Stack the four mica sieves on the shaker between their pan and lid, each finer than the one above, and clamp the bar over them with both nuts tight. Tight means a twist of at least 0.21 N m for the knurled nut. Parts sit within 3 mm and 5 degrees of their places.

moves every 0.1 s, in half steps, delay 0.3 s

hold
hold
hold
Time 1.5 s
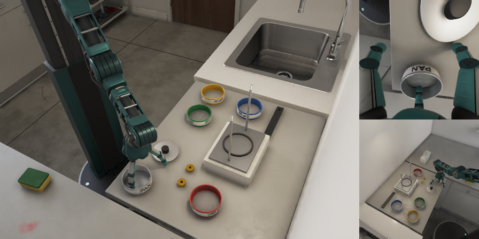C545 R450727418500600500566500425148t500416653i573542653m427542653e430645457

hold
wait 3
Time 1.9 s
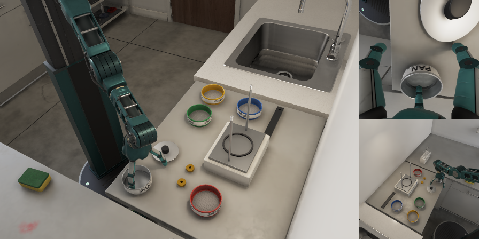C545 R450727418500600500566500425148t500416653i573542653m427542653e430645457

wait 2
R502498500500502500500
R514496498496512501500
R529492498490524503500
R538486499485528508500
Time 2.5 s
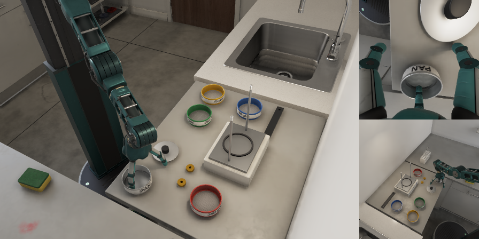C545 R450727418500600500566500425148t500416653i573542653m427542653e430645457

R538480499485526510500
R539474495485514510500
R534474490485502508500
R528472486489486505500
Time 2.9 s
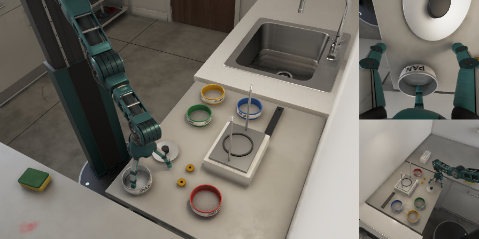C545 R454726417497600494556497417148t500416653i573542653m427542653e433644458

R524474483494474501500t500503500i498499500m502499500
R519476482500466498500t500503501i496498502m504498502
R513478482505462497500t500510503i487492504m513492504
R506478483506460497500t500503500i497498500m503498500
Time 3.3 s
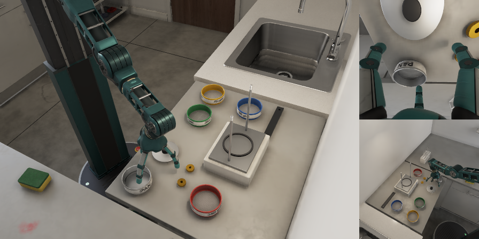C545 R462720415491598484554491416148t500416653i573542653m427542653e439641459

R502478484506460497500t500504501i495497501m505497501
R496480487508462499500t500513501i484491502m516491502
R489482488510462501500t500500499i501501498m499501498
R485486488510462503500t500499498i503502497m497502497
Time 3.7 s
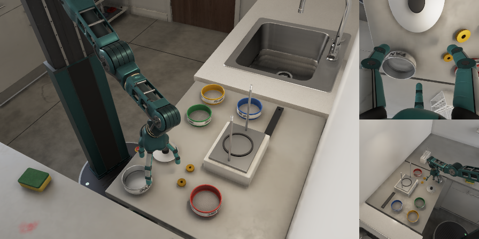C545 R465715411498599485576492436134t500423654i565537655m435537655e441637458

R482490487508462503500t500498497i506504496m494504496
R478494487508462503500t500503499i501500498m499500498
R475498491506462503500t500505499i497498499m503498499
R473500492506460503500t500508501i492495502m508495502
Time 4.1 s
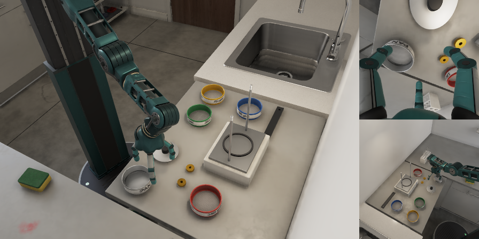C545 R463712409500600491590495456127t500426654i561535654m439535654e440636457

R473504494506460503500t500512501i486492502m514492502
R473506492504460503500t500499500i498499500m502499500
R475510495502460502500i505503499m495503499
R475512495502462502500
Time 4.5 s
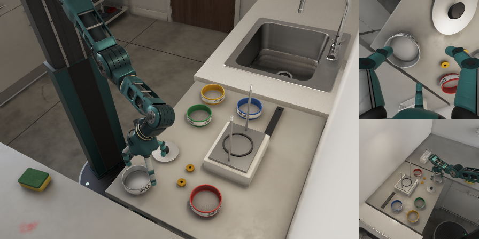C545 R458711407501600496598499482121t500432652i560534653m440534653e437642459

R474514496502462500500
R478514497502460500500i501501499m499501499
R482516500502460500500
R486512498500466500500
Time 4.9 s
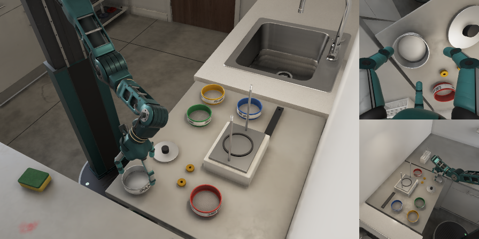C545 R452713406500600499599500511120t500431653i559534653m441534653e433650463

R488512498500472500500
R494506499500482500500
hold
R500500500
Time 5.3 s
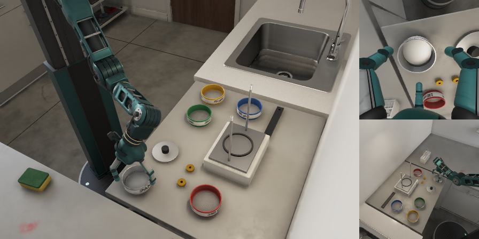C545 R448716405500600500593500538121t500431652i560534652m440534652e428656467

hold
R500504500
R500518502
R500534502t500502500i498499500m502499500
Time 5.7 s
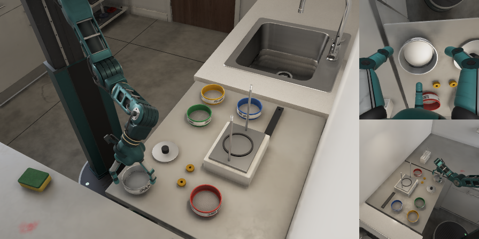C545 R447717405500600500589500545121t500431652i560534652m440534652e427658468

R500540500i499499500m501499500
R500536498t500503500i497498500m503498500
R502524500i496498501m504498501
R502514500t500506500i491495501m509495501
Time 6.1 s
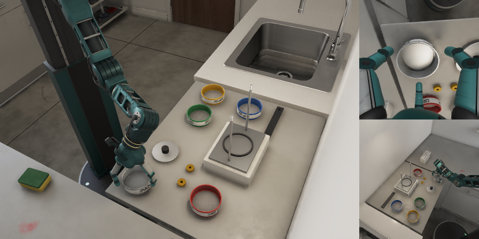C545 R447721405500600500589500545120t500432652i559534652m441534652e427658468

R500506500t500501500i499499500m501499500
Rt500503500i494497500m505497500
R500500500t500499500i503502500m497502500
Rt500501500i498499500m502499500
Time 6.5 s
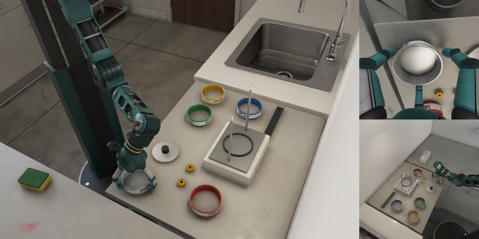C545 R448726405500600500589500545107t500437652i553530653m447530653e428657467

Rt500506500i496498500m504498500
Rt500506500i497498500m503498500
Rt500502500i496498500m504498500
Ri499500500m501500500
Rt500504500i493496500m507496500
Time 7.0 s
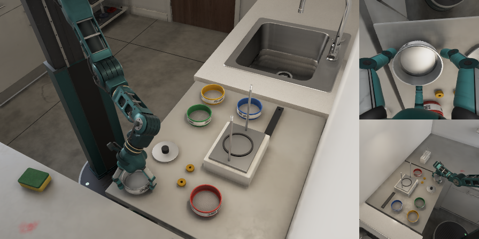C545 R448726405500600500589500545101t500440652i550529653m450529653e428657467

Rt500510500i488493499m512493499
Rt500512500i485491499m515491499
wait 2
R500482500
R500462500
R500432500
R500416502
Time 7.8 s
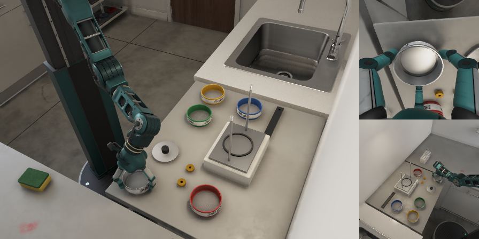C545 R448726405500600500589500545097t500441653i548528653m452528653e428657467

R500440502
R498478502
R498498500
hold
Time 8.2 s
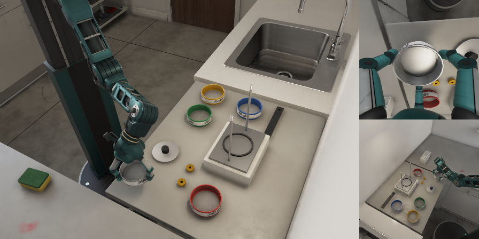C545 R448712405500600500589500545097t500441653i548528653m452528653e427658468

hold
hold
B504500500
B516500500
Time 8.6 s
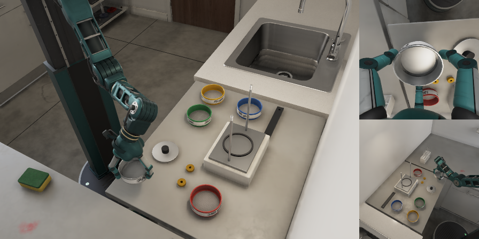C545 R447711405500600500589500545097t500441653i548528653m452528653e427658468

R502500498 B532500500
B546500500
B553500500
B552500500
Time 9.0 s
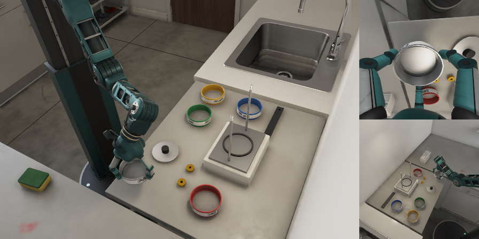C545 R451710402501600500589500545097t500441653i548528653m452528653e431658464

B544500500
B529500500
B512500500
hold
